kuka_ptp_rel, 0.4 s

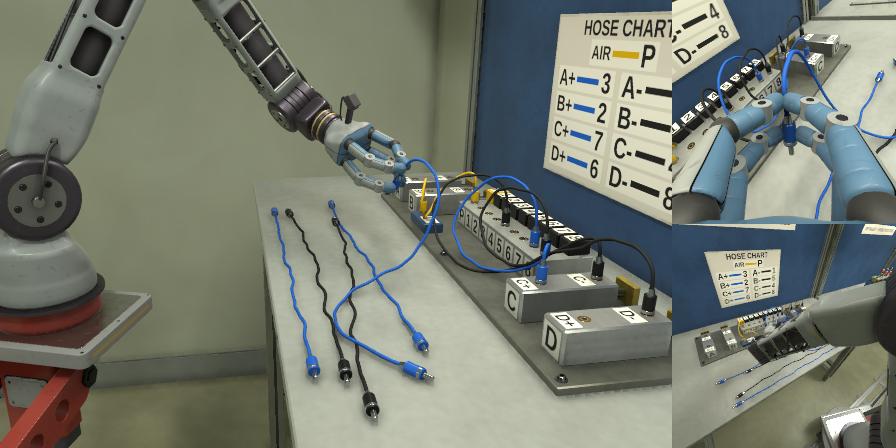R joints 44 24 119 -89 62 -118, 535 -532 160, -42 -82 -38, -83 52 -20, 0, tips 19 -6 148, 18 6 148, -18 18 146, -18 -7 147. Torso joints 330. Base. Camera -469 -620 402, 93 18 -32, 19 -98 0

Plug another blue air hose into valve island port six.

PTP_REL {A1 9.06, A2 10.33, A3 -5.17, A4 -28.56, A5 3.56, A6 7.67}
